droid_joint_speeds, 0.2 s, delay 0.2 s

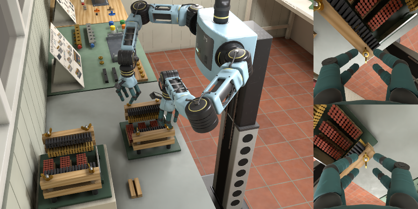R joints 91 35 -109 105 -94 72 -65, 439 -109 174, 0 0 -100, 71 -71 0, 29, tips 19 -23 131, 19 23 131, -19 23 131, -19 -23 131. L joints 74 46 -97 135 69 -85 138, 300 111 173, 0 0 -100, -68 -74 0, 30, tips 19 23 131, 19 -23 131, -19 -23 131, -19 24 131. Torso joints 865. Base. Camera 622 1228 1115, -19 -79 -59, -97 24 -1

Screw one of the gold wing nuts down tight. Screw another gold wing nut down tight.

[-0.06, -0.03, -0.02, -0.05, -0.05, -0.05, -0.02, 0.87, 0.000, 0.016, 0.000, 0.000, -0.015, 0.000, 0.000, -0.015, 0.000, 0.000, 0.015, 0.000, -0.06, -0.01, -0.04, -0.04, -0.09, 0.04, 0.01, 0.87, 0.000, -0.016, 0.000, 0.000, 0.015, 0.000, 0.000, 0.015, 0.000, 0.000, -0.008, 0.000, 0.000, 0.000, 0.000, 0.00]
